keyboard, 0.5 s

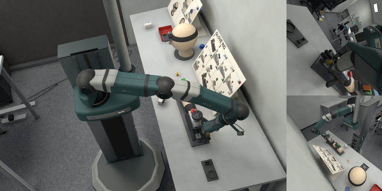R 164 1270 754, -11 95 29, -98 -5 -18, 1, tips 15 35 124, 17 59 125, 7 44 66. Base. Camera 1383, -10 78 62, 99 13 0

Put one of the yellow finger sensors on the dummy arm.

> r6 x1 middle 0 1 -3
